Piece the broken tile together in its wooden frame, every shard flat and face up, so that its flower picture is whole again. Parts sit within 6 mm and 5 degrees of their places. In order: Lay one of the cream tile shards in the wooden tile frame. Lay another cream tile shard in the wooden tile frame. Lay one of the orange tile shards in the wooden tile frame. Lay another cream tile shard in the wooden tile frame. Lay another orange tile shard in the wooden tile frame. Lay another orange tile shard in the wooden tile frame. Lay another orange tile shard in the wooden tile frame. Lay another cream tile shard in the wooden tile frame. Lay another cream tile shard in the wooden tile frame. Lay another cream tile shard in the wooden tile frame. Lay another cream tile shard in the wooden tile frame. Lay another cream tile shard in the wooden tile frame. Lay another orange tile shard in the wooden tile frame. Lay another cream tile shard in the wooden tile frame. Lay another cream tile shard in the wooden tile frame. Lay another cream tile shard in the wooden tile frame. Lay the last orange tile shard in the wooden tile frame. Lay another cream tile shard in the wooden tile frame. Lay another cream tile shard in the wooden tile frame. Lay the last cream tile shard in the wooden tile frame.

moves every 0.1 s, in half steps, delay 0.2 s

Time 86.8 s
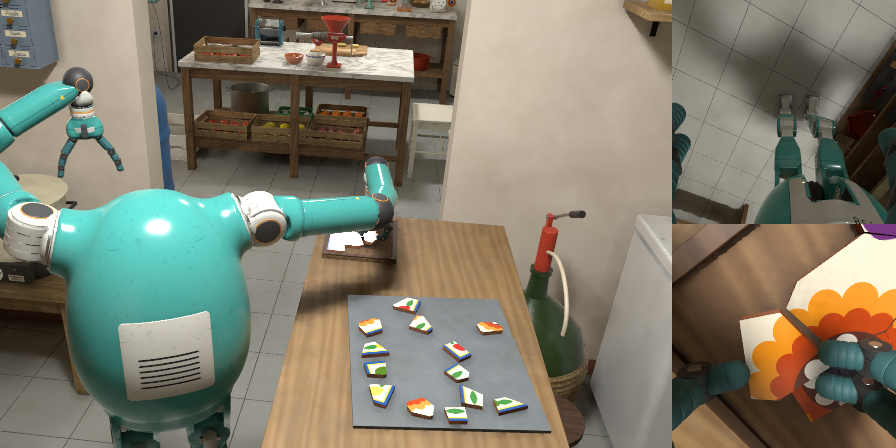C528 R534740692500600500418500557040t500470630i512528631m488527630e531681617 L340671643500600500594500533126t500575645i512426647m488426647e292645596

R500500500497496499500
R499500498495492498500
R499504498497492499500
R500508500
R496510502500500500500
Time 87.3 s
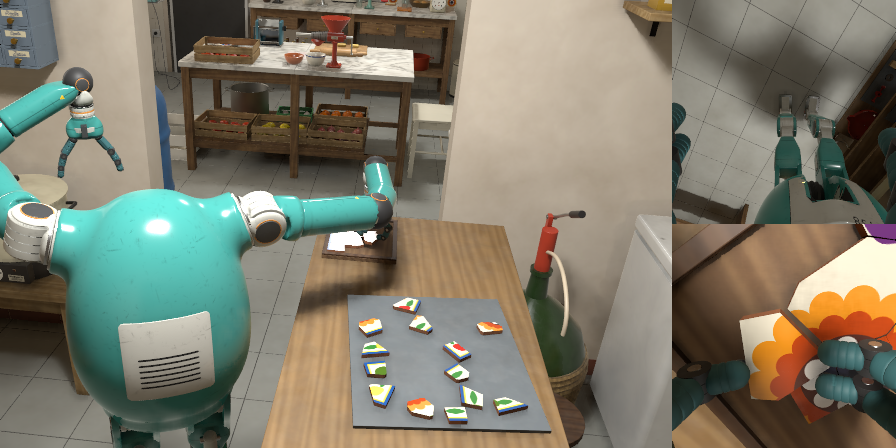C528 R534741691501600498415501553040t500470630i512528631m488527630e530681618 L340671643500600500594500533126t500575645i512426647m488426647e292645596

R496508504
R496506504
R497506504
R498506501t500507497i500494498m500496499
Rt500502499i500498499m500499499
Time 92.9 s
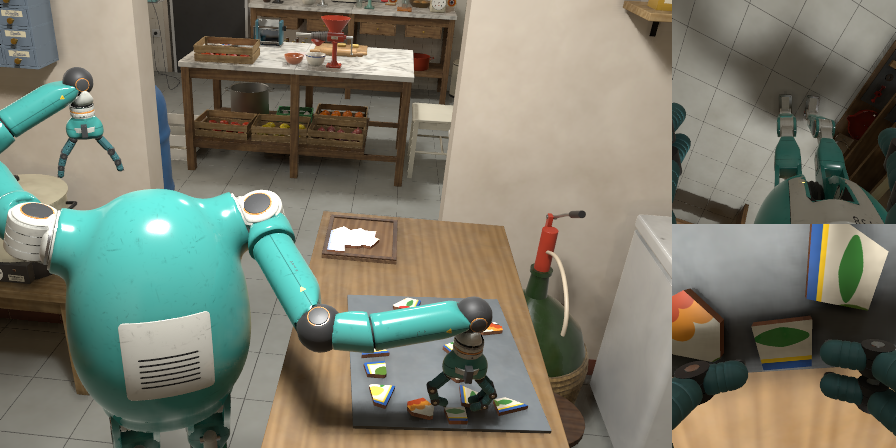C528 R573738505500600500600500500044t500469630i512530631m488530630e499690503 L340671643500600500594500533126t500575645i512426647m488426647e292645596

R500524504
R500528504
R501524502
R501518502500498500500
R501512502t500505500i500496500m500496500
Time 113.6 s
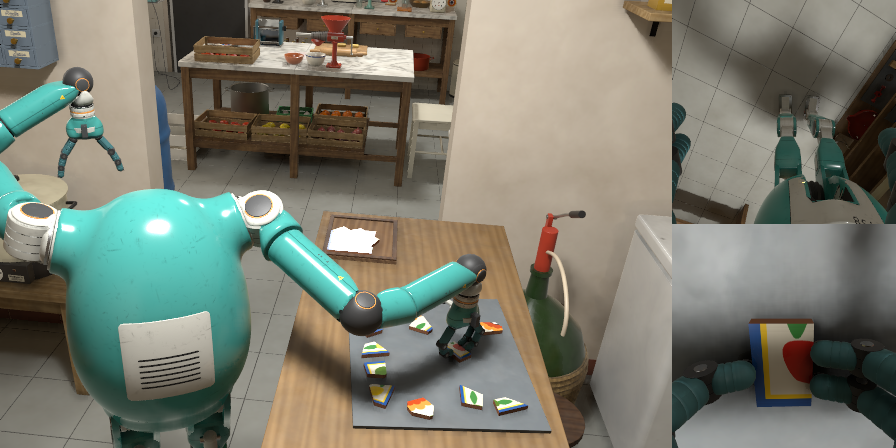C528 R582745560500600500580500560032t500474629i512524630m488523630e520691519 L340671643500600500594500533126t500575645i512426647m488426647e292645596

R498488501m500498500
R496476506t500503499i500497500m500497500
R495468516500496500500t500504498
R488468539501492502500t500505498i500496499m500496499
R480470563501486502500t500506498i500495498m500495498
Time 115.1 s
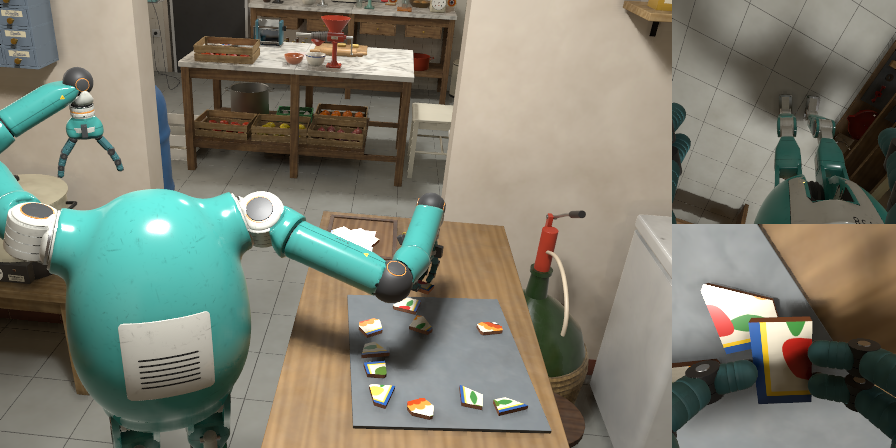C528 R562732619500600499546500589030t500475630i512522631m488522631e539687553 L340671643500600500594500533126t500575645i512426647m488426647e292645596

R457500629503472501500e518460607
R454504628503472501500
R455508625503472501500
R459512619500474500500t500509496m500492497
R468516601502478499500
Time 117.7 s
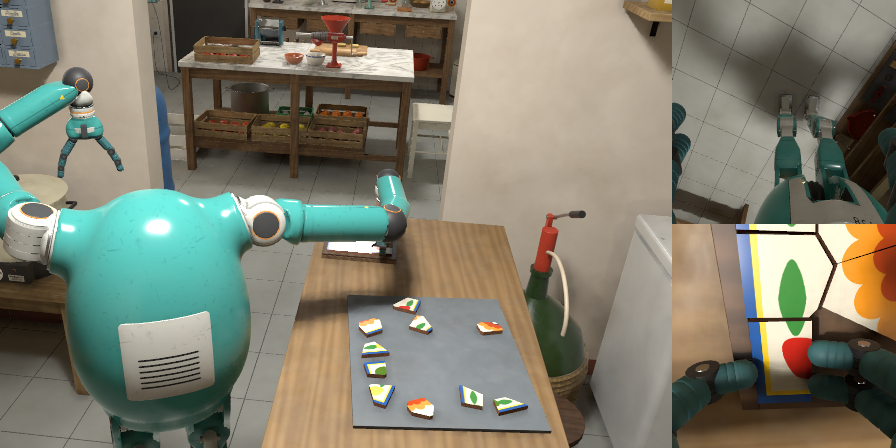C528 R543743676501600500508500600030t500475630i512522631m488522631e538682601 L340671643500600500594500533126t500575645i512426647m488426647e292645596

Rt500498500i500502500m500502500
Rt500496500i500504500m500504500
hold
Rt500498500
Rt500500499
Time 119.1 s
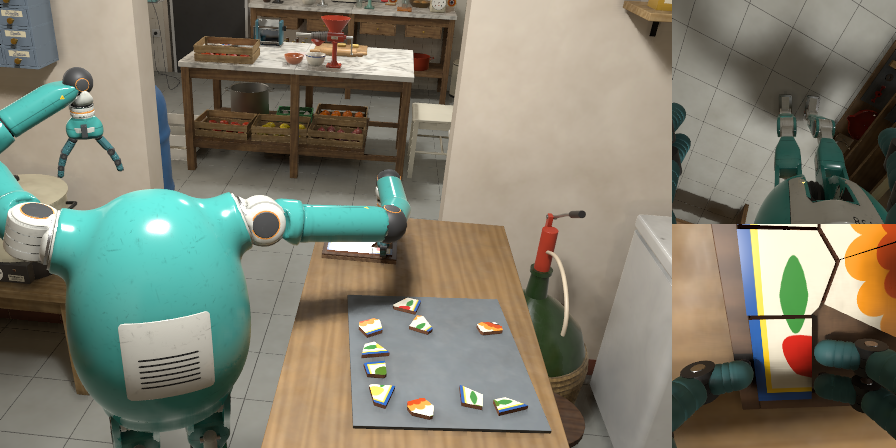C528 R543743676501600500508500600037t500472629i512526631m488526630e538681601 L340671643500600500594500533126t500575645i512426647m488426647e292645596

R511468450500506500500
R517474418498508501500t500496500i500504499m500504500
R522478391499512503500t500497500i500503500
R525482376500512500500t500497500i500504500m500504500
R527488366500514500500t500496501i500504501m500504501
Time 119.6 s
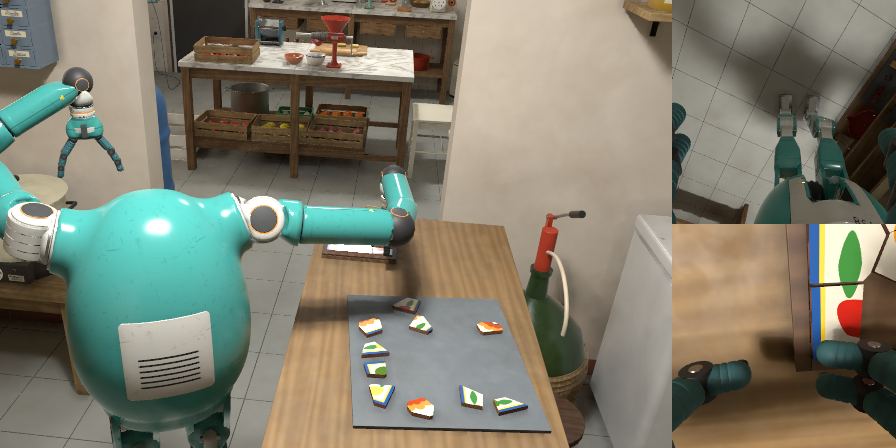C528 R547735659500600500514500599042t500470629i512529630m488529630e542679584 L340671643500600500594500533126t500575645i512426647m488426647e292645596

R525492367498514501500t500497501
R525498367498514501500t500497502i500503502m500503502
R525502371498512501500t500498502i500502502m500502502
R523510384498512501500e469500397
R519516403498510501500
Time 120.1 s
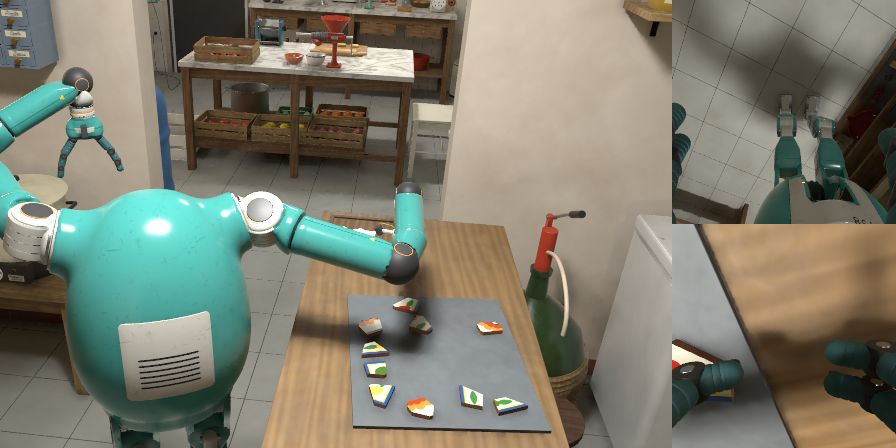C528 R554733622500600501527499596051t500466631i512533632m488533632e539683549 L340671643500600500594500533126t500575645i512426647m488426647e292645596

R514526437498506501500
R508532467
R503524487
hold
hold
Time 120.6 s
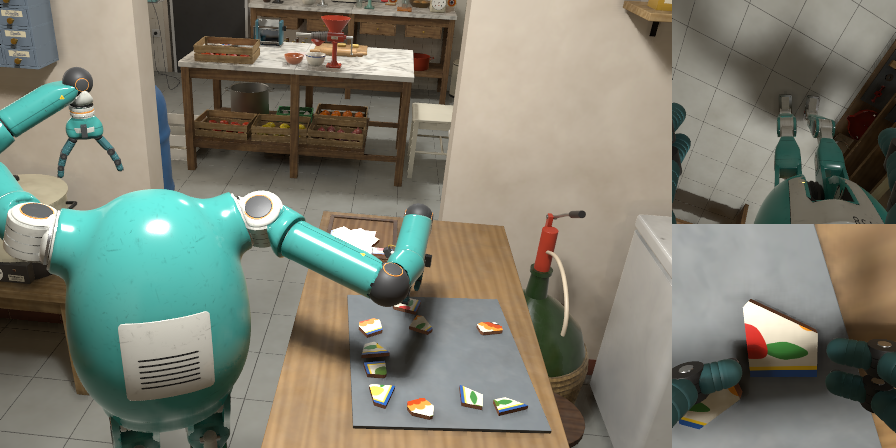C528 R557739607500600500531500595052t500465632i512534633m488534633e534685536 L340671643500600500594500533126t500575645i512426647m488426647e292645596

hold
R501518502500502500500
R501534502
R501530502
R500520500t500505498i500495498m500496498
R498510501t500506498m500495498
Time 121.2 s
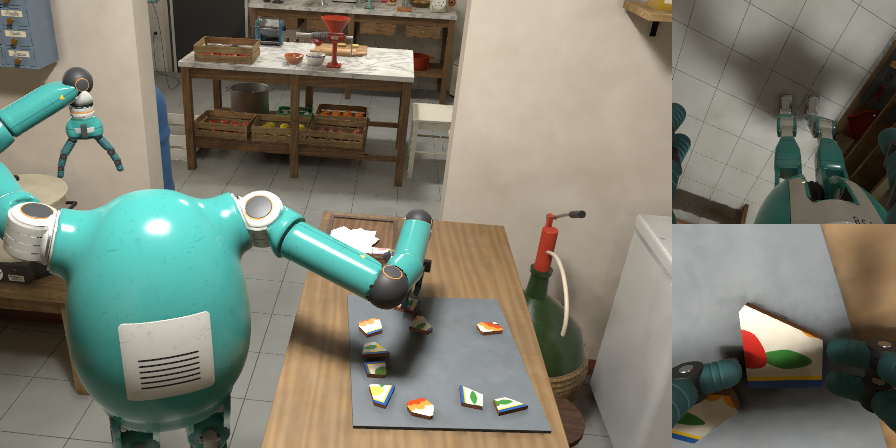C528 R557743607500600500532500595052t500465632i512534633m488534633e533687537 L340671643500600500594500533126t500575645i512426647m488426647e292645596

Rt500501499i500495498m500495498
Rt500503499i500499500m500498500
R500502500t500503499i500499501
Rt500504499i500499501
R500500500i500499500
R500500500
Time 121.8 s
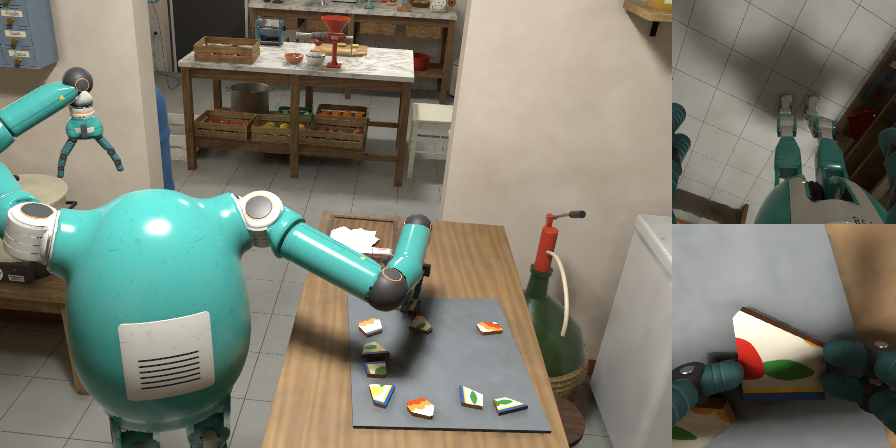C528 R557745607500600500532500595048t500467631i512532632m488532632e533688536 L340671643500600500594500533126t500575645i512426647m488426647e292645596

R500500500
R500498500
hold
R500498500i500498500
R500498500m500498500
R500494500m500497499
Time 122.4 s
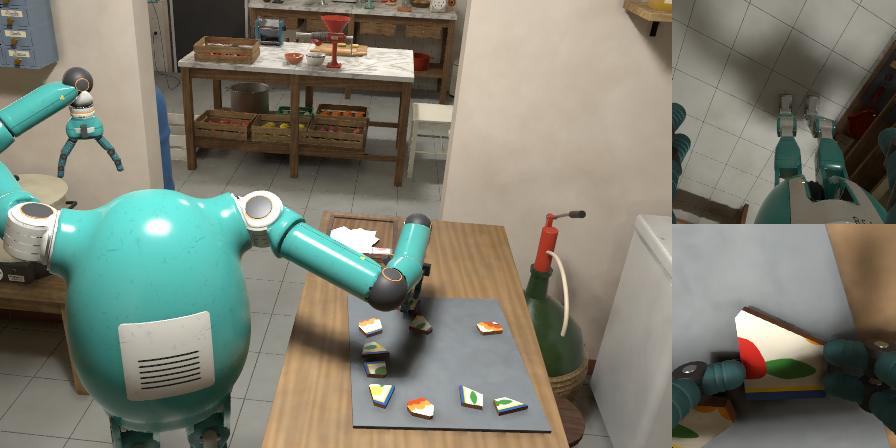C528 R557744607500600500532500595047t500468631i512532632m488532632e533687536 L340671643500600500594500533126t500575645i512426647m488426647e292645596

R500490500t500504499i500497499
R499480503i500496499m500496499
R500474504t500505498
R498472514500498500500m500495499
R496476524t500506498i500495499
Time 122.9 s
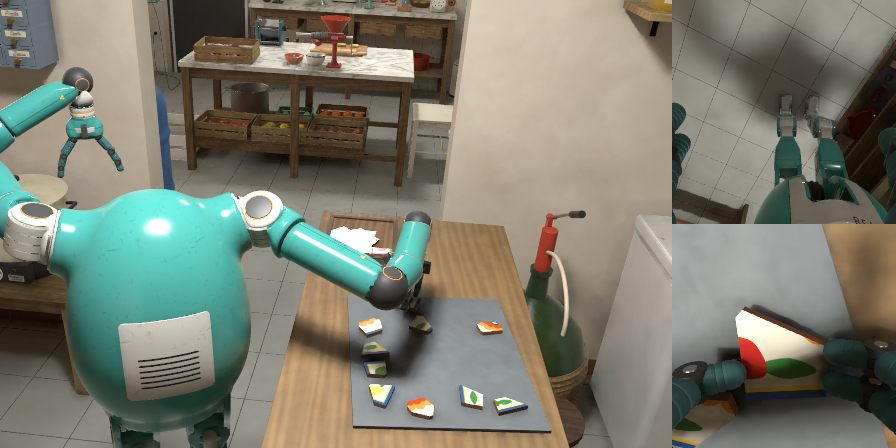C528 R557741607500600500532500595047t500468631i512532632m488532632e534686537 L340671643500600500594500533126t500575645i512426647m488426647e292645596

R494480537500496500500i500494498m500494498
R494482550500494500500t500507497
R492486560500494500500
R490488565500494500500
R491490572500494500500
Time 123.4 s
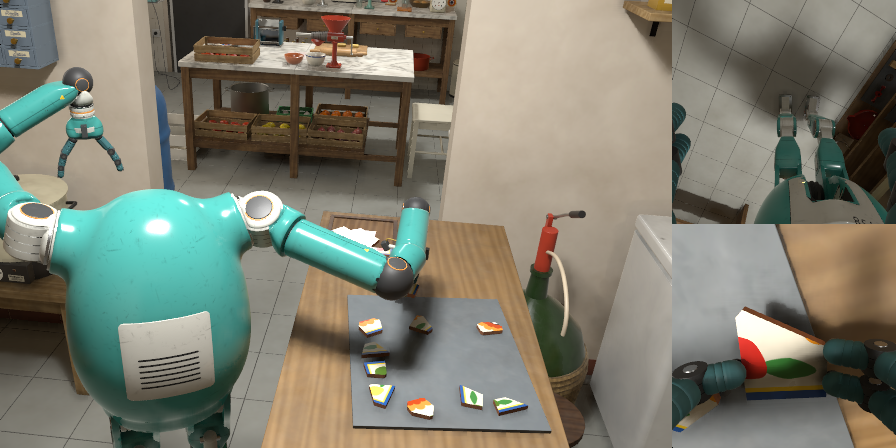C528 R556735617500600500529500596047t500468631i512532632m488532632e538684546 L340671643500600500594500533126t500575645i512426647m488426647e292645596

R489492577500492500500
R488494584500492500500
R486496589502492499500
R486496594502490499500
R486498598500490500500
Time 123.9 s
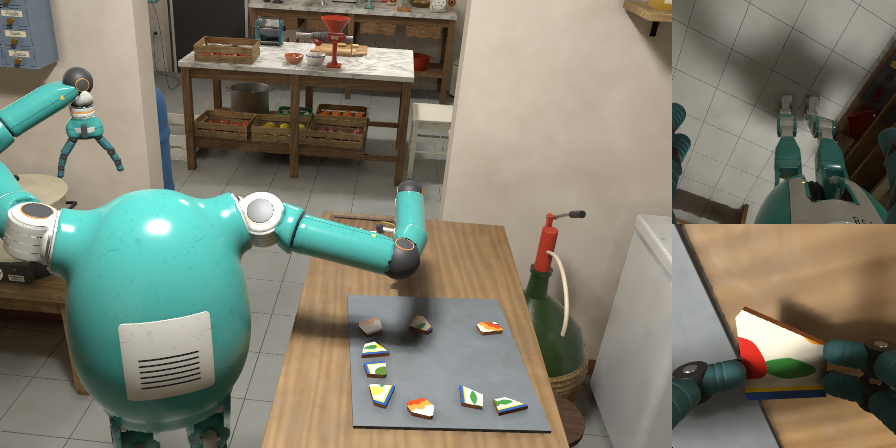C528 R553733638500600499522501598047t500468631i512532632m488532632e543681567 L340671643500600500594500533126t500575645i512426647m488426647e292645596

R486502606500490500500
R484504606502490499500
R485504601502490499500
R486504592503490501500
R487508587503492501500
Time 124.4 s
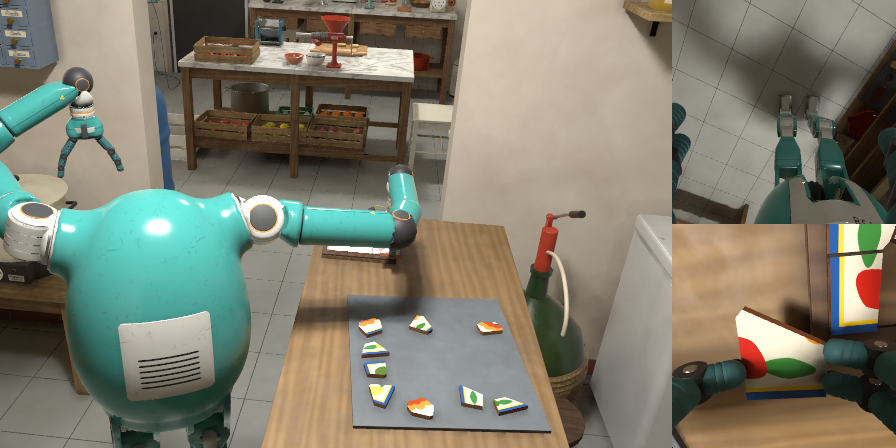C528 R549734666500600499513501599047t500468631i512532632m488532632e541676595 L340671643500600500594500533126t500575645i512426647m488426647e292645596

R489512581502492499500
R491518567502494499500
R491526540502496499500
R495522518
R498512505
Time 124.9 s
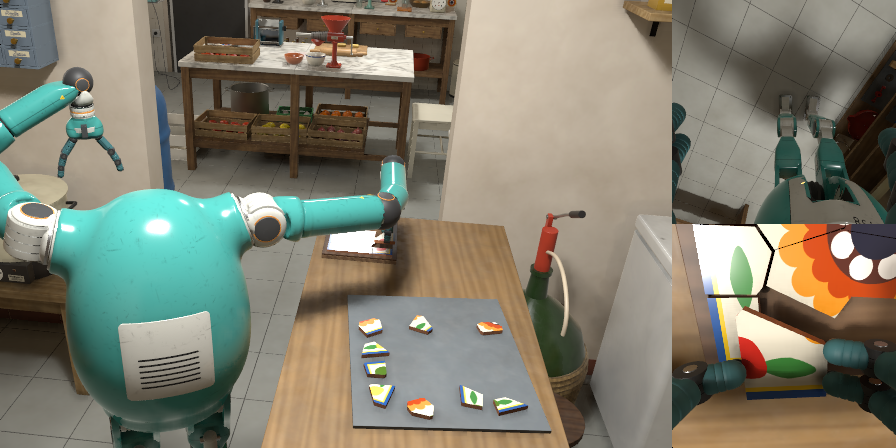C528 R546737687500600500506500600047t500468631i512532632m488532632e533679614 L340671643500600500594500533126t500575645i512426647m488426647e292645596

hold
hold
hold
hold
R500500496503502501500
R500504496504502500500
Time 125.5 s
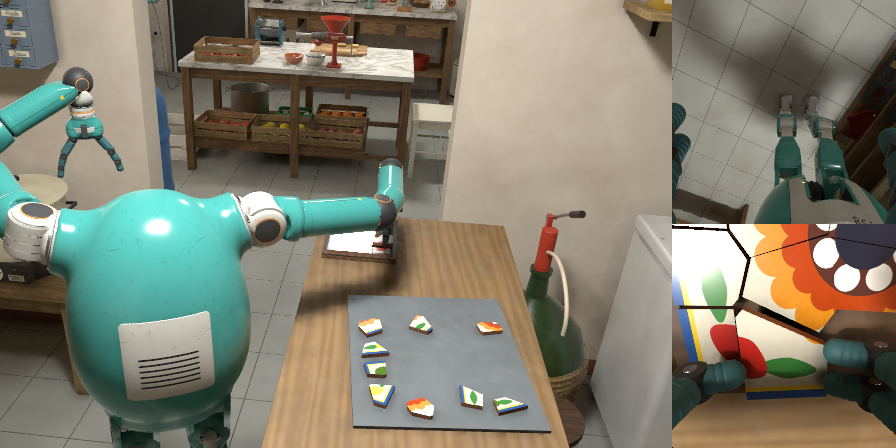C528 R545740688500600500505500600047t500468631i512532632m488532632e532681614 L340671643500600500594500533126t500575645i512426647m488426647e292645596

R501506497
R497508499
R492506497
R492506497
R496506497
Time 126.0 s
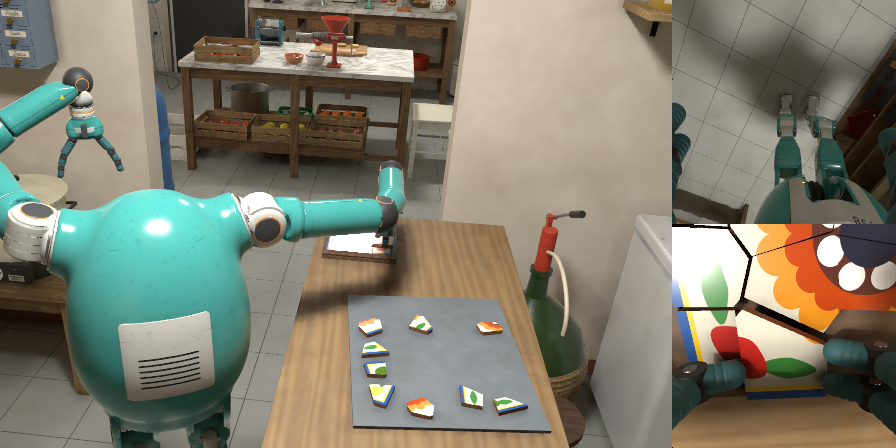C528 R545741688500600502506498600047t500468631i512532632m488532632e533681612 L340671643500600500594500533126t500575645i512426647m488426647e292645596

R499508498
R502508499
R504506500t500506498
Rt500505498i500495498m500495498
R500498500t500503499i500497499m500497499
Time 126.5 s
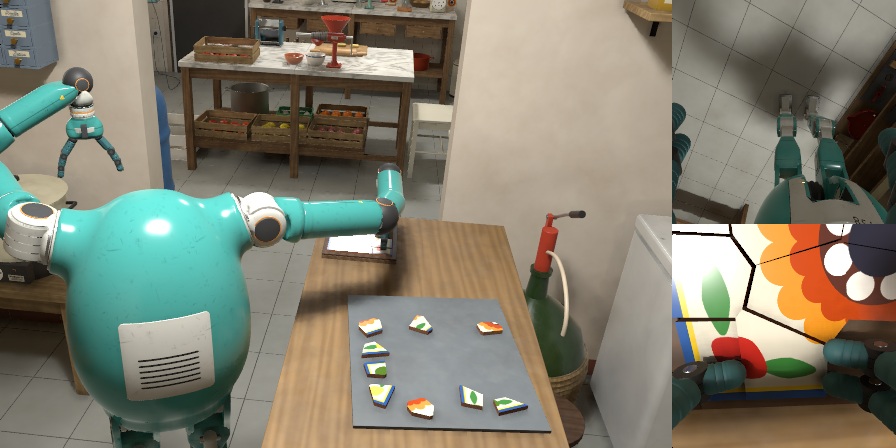C528 R544743687500600502506498600047t500468631i512532632m488532632e533682612 L340671643500600500594500533126t500575645i512426647m488426647e292645596

R500494500t500501500i500499500m500499500
R500492500t500499502i500502502m500502502
hold
hold
Rt500498501i500501501
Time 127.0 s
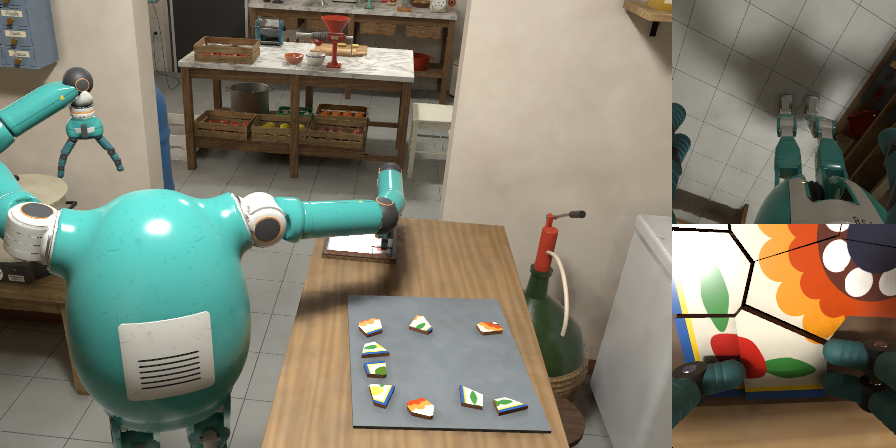C528 R545742687500600502506498600048t500467632i512532633m488532633e534681612 L340671643500600500594500533126t500575645i512426647m488426647e292645596

hold
R500498500i500501500m500501500
R500492500t500499500
R501484497
R503476492
R510470475500498500500
R521472447500494500500
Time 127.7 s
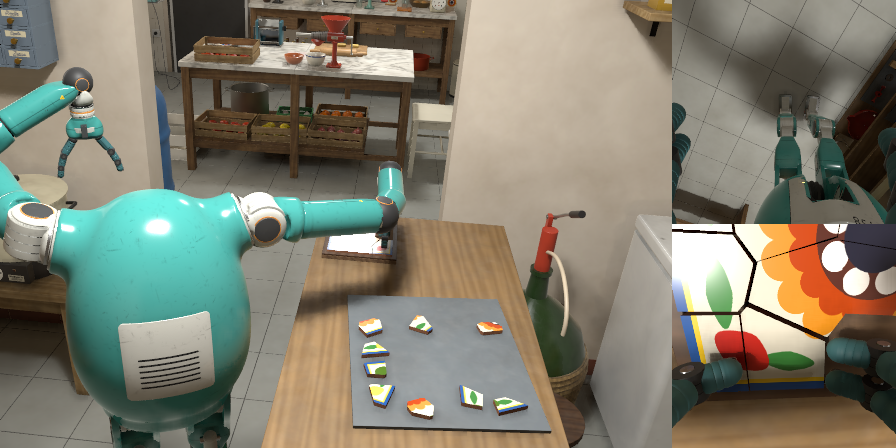C528 R545740687500600502506498600052t500465633i512534634m488534634e534681612 L340671643500600500594500533126t500575645i512426647m488426647e292645596

R530478425498492501500
R533480414498492501500e524492419
R537482408498490501500t500501498i500499498m500499498
R543484394498488501500t500502499i500498500m500498500
R549486382500488500500t500501499i500499498m500498498
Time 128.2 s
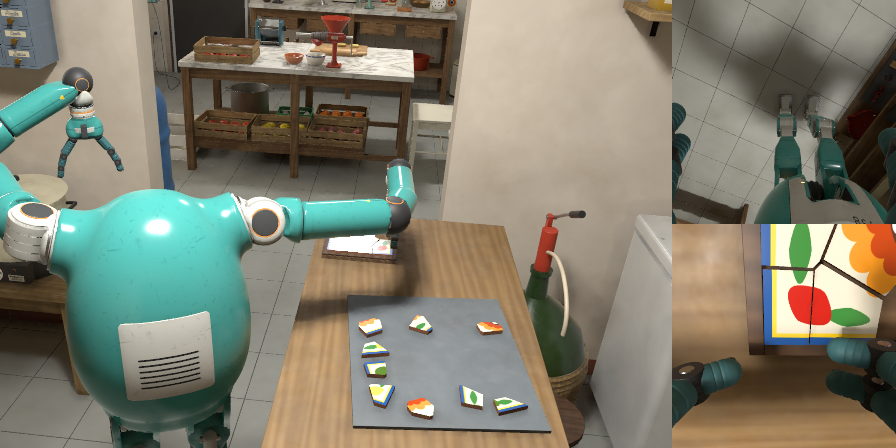C528 R552733669500600502500498600053t500465633i512534634m488534634e541676591 L340671643500600500594500533126t500575645i512426647m488426647e292645596

R553490373499488498500t500501500i500499500m500499500
R552492371497488499500t500503499i500497499m500497499
R552492376498488501500t500502498i500501500m500501500
R553494373498488501500t500502500i500498499m500499499
R551496374497488499500t500498500i500500498m500500498e481492409
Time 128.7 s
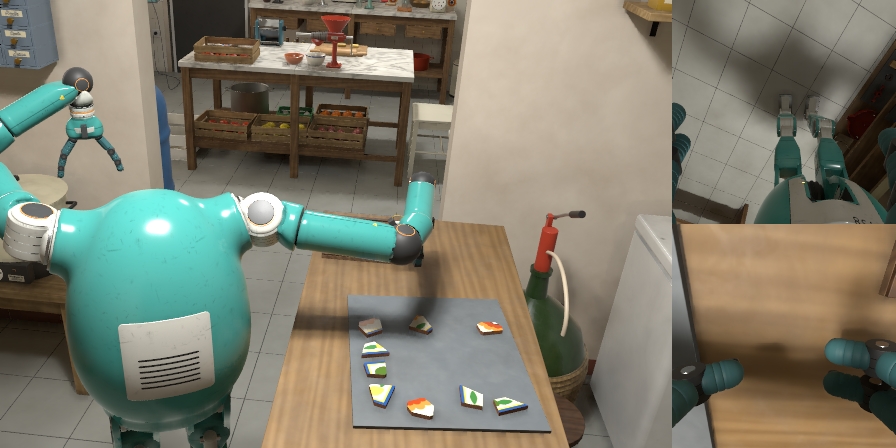C528 R564730640500600502490498599049t500467632i512532633m488532632e543679567 L340671643500600500594500533126t500575645i512426647m488426647e292645596

R551498374497488499500t500499501i500500499m500500499e478488415
R551498374498486501500t500502499i500498500m500498500e473506424
R551500374498488501500t500504499i500496500m500496500e471518434
R551504374497488499500e472508440
R549504375497488499500t500503499i500497499e473496446
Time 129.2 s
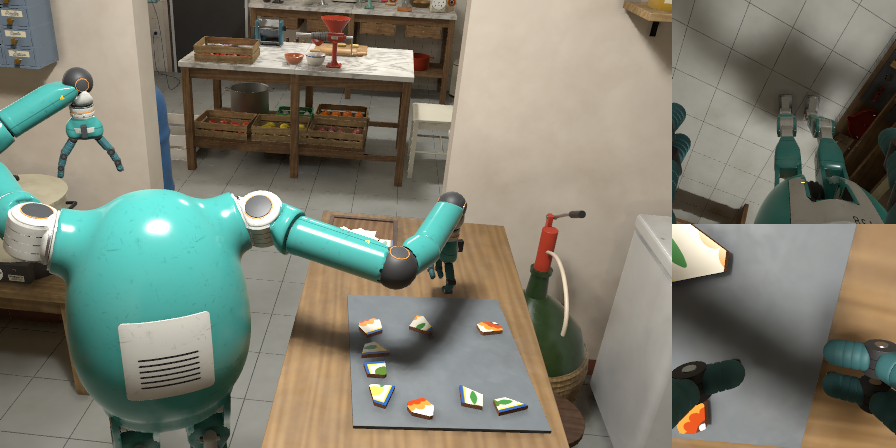C528 R580728601499600502476498597046t500468631i512531631m488531631e536680539 L340671643500600500594500533126t500575645i512426647m488426647e292645596

R551502374498486501500t500503499i500498499m500498499e476508461
R552504376499486498500t500501499e481508471
R552510376499488498500
R551512378497488499500
R544514395497488499500e500502500
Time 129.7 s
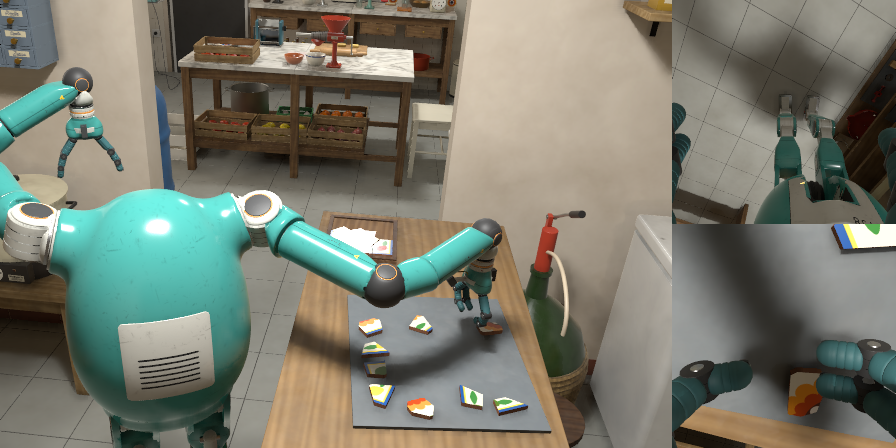C528 R594730566500600501465499594038t500472629i512527630m488527630e530680528 L340671643500600500594500533126t500575645i512426647m488426647e292645596

R534520416499490498500e504512507
R522526445e504512507
R513528471
R506520490497498499500
hold
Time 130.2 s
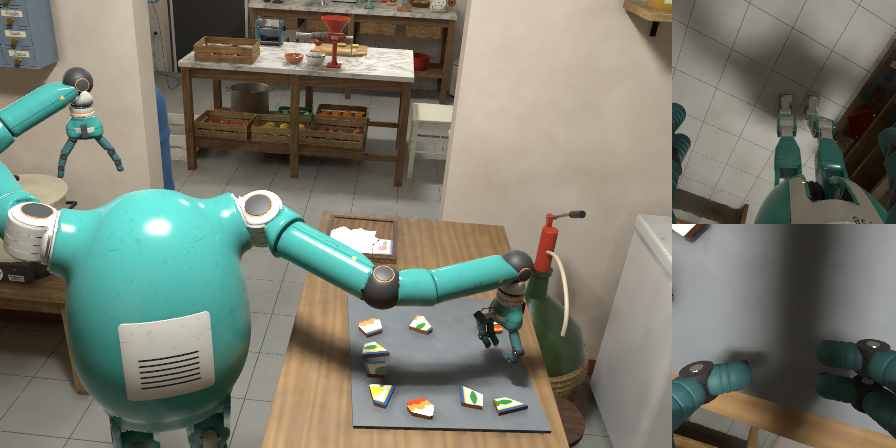C528 R603735543500600501458499591038t500472629i512527630m488527630e530682529 L340671643500600500594500533126t500575645i512426647m488426647e292645596

R501500502
hold
hold
B500499491
B499496475
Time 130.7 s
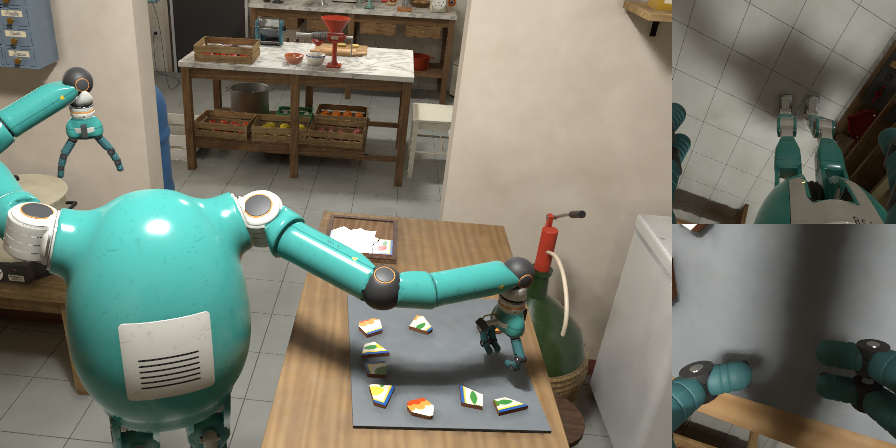C528 R604737543500600500457500590038t500472629i512527630m488527630e530682529 L340671643500600500594500533126t500575645i512426647m488426647e292645596

B497494460
B497494455
B498495461
B499497477
hold
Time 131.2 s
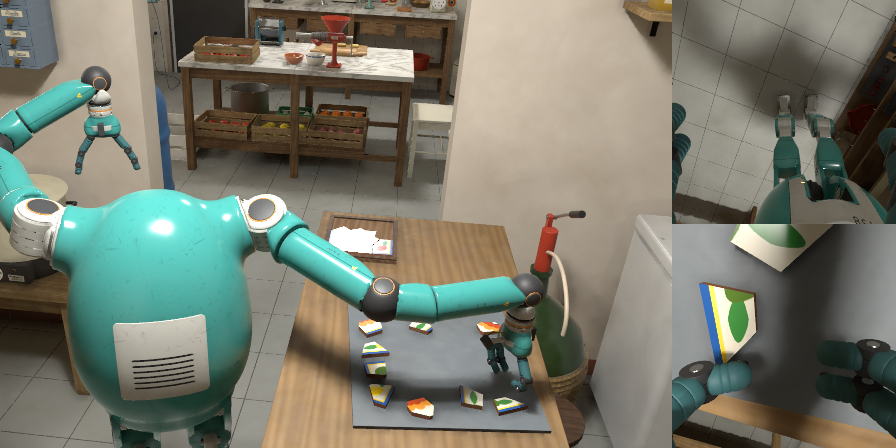C528 R604737519500600500468500595038t500472629i512527630m488527630e529682513 L354671650500600500598500522126t500575645i512426647m488426647e301645611

hold
hold
hold
hold
hold
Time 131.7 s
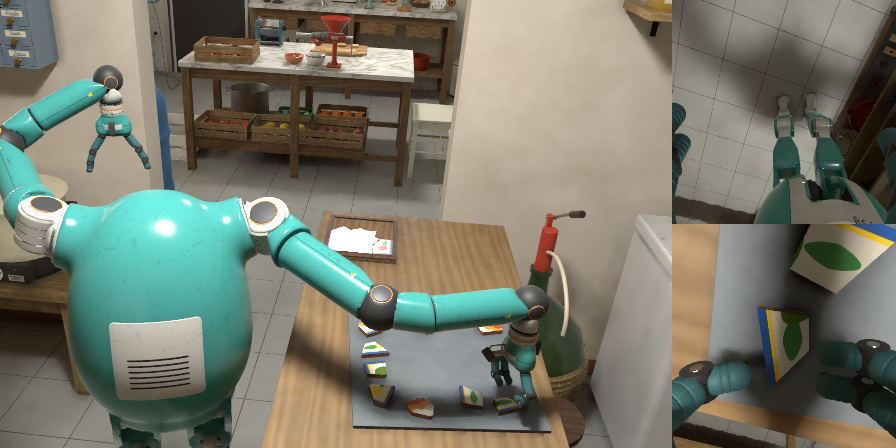C528 R603737515500600500470500596038t500472629i512527630m488527630e529682512 L356671651500600500598500519126t500575645i512426647m488426647e302645612

R500502500
R498516501
R496530501500498500500
R496534501
R498532501
R498524501
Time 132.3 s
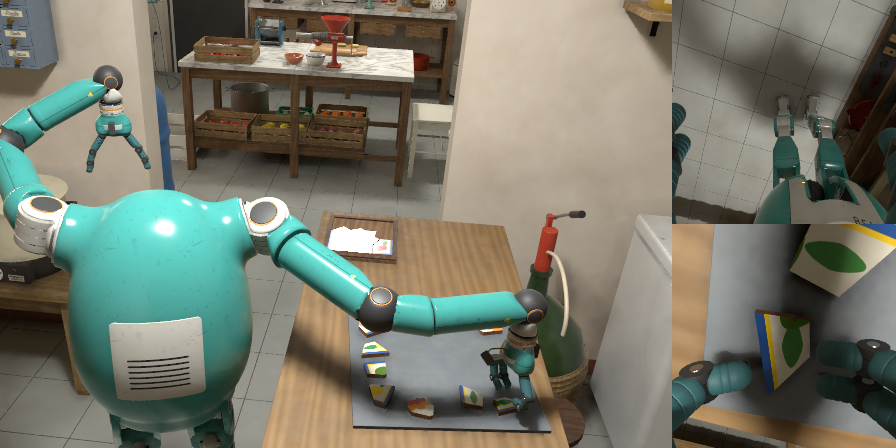C528 R602741514500600499470500595038t500472629i512527630m488527630e528685512 L356671651500600500598500519126t500575645i512426647m488426647e302645612

R498516501t500503500i500496500m500496500
Rt500510500i500495500m500495500
R500502500
Rt500498500i500500501m500499500
Rt500499499i500497499m500497499
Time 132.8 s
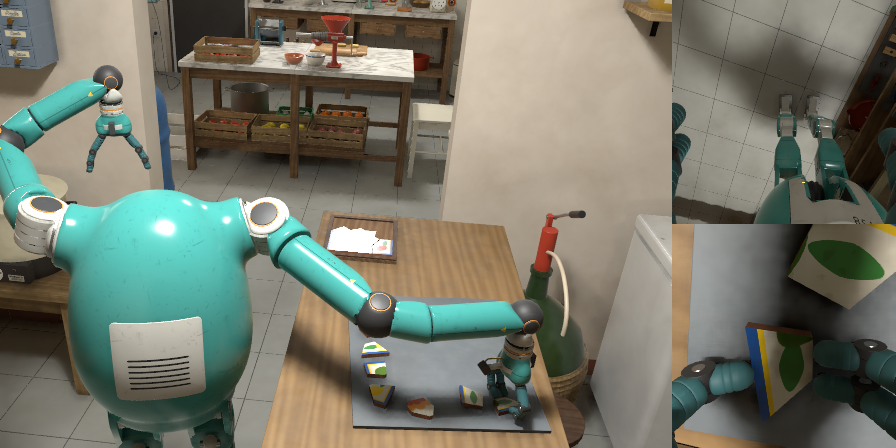C528 R602746515500600500470500595033t500474629i512525630m488525630e528687512 L356671651500600500598500519126t500575645i512426647m488426647e302645612

Rt500500498i500496498
Rt500503498i500496498m500497499
R502498499t500503499
R502496499
R500494500i500497500
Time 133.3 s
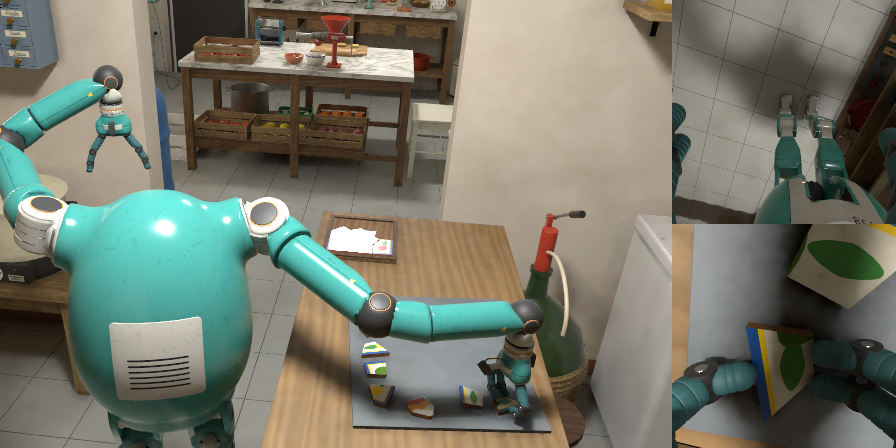C528 R602745515500600500470500595032t500475629i512523630m488523630e528687512 L356671651500600500598500519126t500575645i512426647m488426647e302645612

R500488500t500504499m500497499
R500482500i500496499m500496499
R498478504t500505498
R495476511500504500500t500506498i500495499m500495499
R493478517502508499500t500507497i500495498m500494498
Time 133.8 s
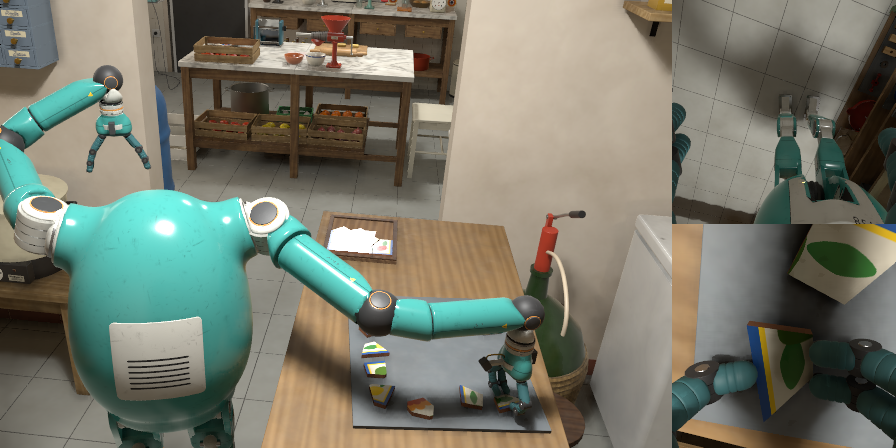C528 R602742515500600499470500595031t500475630i512523630m488523630e528685512 L356671651500600500598500519126t500575645i512426647m488426647e302645612

R487480531502512499500i500494498
R481482542501516502500
R477486555501520502500t500508496i500493497m500493497
R476488563500522500500
R475486569500524500500
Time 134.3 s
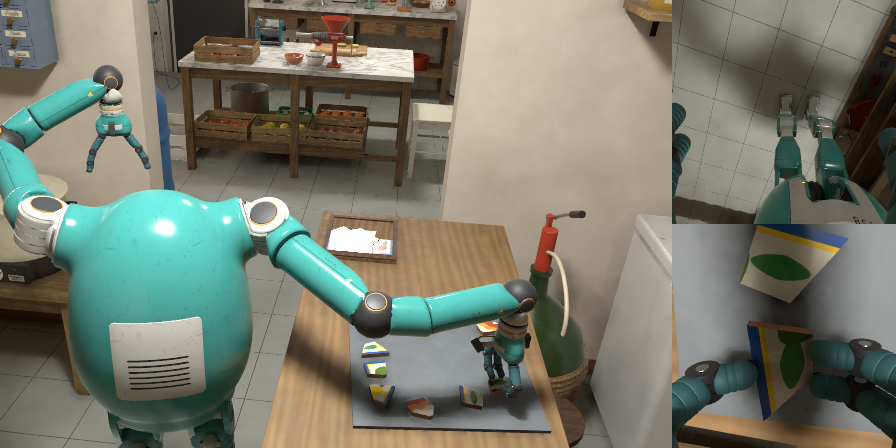C528 R598736525500600500482500598031t500475630i512523631m488523631e525685509 L356671651500600500598500519126t500575645i512426647m488426647e302645612

R471488574501528502500
R467490579501530502500
R466490584501530502500
R465492590501532502500e510528525
R461494595500536500500e514532531
